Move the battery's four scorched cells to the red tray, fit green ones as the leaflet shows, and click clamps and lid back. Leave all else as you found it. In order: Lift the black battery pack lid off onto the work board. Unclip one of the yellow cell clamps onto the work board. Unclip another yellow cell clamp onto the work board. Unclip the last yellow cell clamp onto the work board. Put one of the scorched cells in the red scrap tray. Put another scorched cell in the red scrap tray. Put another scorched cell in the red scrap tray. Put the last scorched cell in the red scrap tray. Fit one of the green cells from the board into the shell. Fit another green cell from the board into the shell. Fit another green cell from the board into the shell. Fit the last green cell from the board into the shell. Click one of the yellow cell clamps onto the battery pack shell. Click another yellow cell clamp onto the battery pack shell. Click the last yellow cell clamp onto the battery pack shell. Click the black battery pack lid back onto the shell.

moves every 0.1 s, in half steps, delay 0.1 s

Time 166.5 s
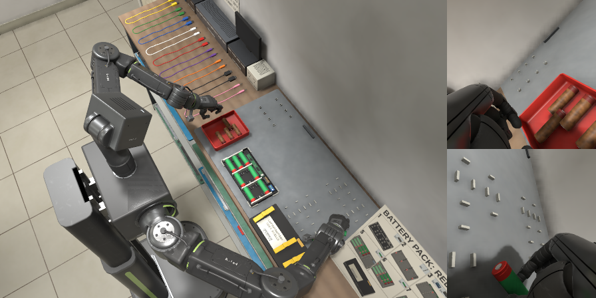C558 R570831365528595491530500595006t513527605i513553605m506538553r492536547l482535543e509752299 L464816483510599504408510462013t514479590i514443592m505464562r491466555l482468550e372750502

Rm500499502r500499502l500499501
Rl500499502
Ri501494498m500500502
hold
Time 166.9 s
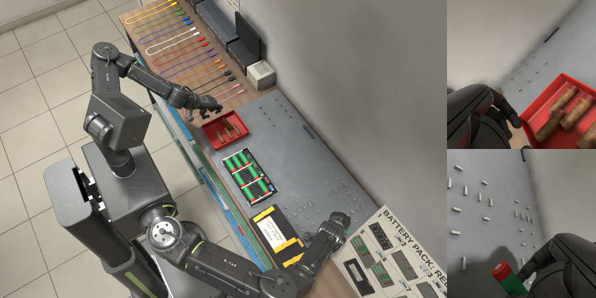C558 R571827365528596491530500595006t513526605i513553606m506537555r492535549l482534544e508750298 L464816483510599504408510462013t514479590i514443592m505464562r491466555l482468550e372750502

hold
R490478503500494500500
R483462509502484500500
R459458521502460502500
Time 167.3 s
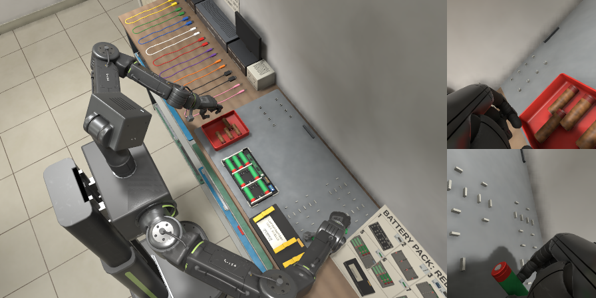C558 R570826365528596491529500596007t512526605i513552605m506537556r492535549l482534545e508750298 L464816483510599504408510462013t514479590i514443592m505464562r491466555l482468550e372750502

R438468533500438506500
R417482546501416508500t501506498l501500500e502516504
R404490555501402508500t501508498i501493498
R396496560501392510500t501509498i501492498m500500499l501500499
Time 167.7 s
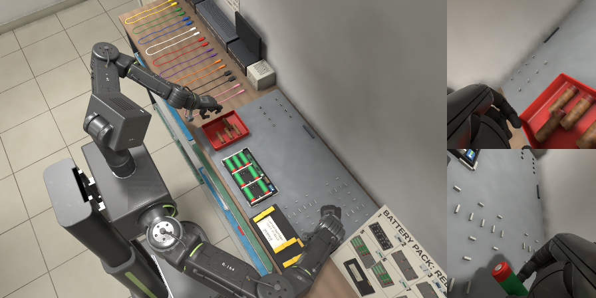C558 R561822371527596500497501600006t513526604i513553605m506537556r492535549l482534545e507751296 L464816483510599504408510462013t514479590i514443592m505464562r491466555l482468550e372750502

R392496562499388510500t500510497i501491497m500500498r500501499l500501499
R392496562499388510500t501511497i502489497r500501498e531518564
R392496562497388508500t501511496i502488496l500501499e532512574
R393498564495388508500m500501499l500500499e535508590
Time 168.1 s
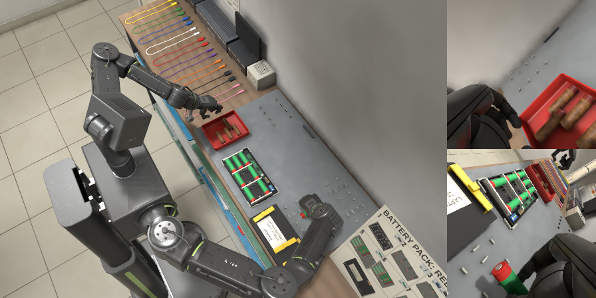C558 R545821381519597513443501582006t512527604i513553605m506537554r492536548l482535544e510754301 L464816483510599504408510462013t514479590i514443592m505464562r491466555l482468550e372751502

R393498566492388507500e534508602
R393500566492388507500t501511497e531506612
R393500566490388505500e528490626
R393500566490390503500e523464643
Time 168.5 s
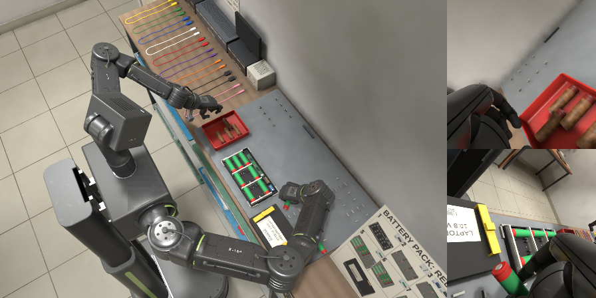C558 R529821391507598517406500535006t512527604i513552605m506538553r492536547l482535543e515755314 L464816484510599504408510462013t514479590i514443592m505464562r491466555l482468550e372751502

R393500566490390501500e512444660 Le502502500
R398500562490396501500e500442658
R406502555490404499500e489456649
R425514544492424499500e483478624
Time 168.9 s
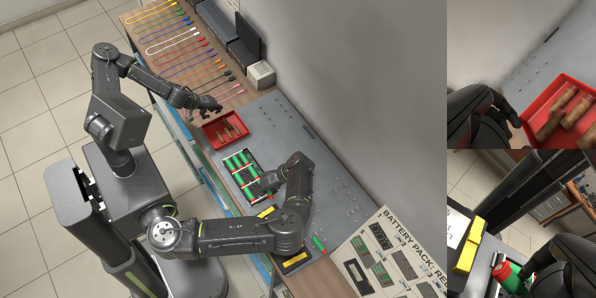C558 R512822402497599514402500478006t512526604i513552605m506538553r492536547l482535543e518749337 L464817484510599504408510462013t514479590i514443592m505464562r491466555l482468550e372751502

R446524530494444498500e483496594
R469532516e487508563
R484532505498484500500e493518535
R494524500t501508498i501492498e495514518
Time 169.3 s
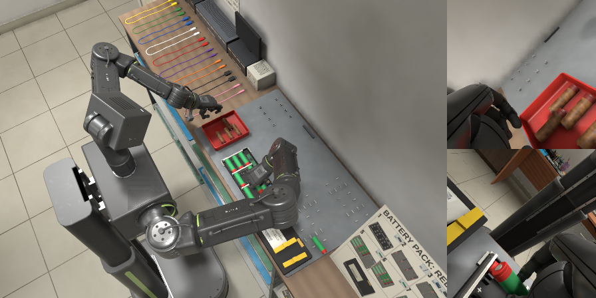C558 R504825407494599509413499450006t512526604i513552605m506538553r492536547l482535543e516746353 L463817484510599504408510462013t514479590i514443592m505464562r491466555l482468550e372751502

R498518498t501505499i501495499m500499500e498514506
Rm500499501r500500501l501500501
Rm500499502r500499502
Rt500505499l500499502
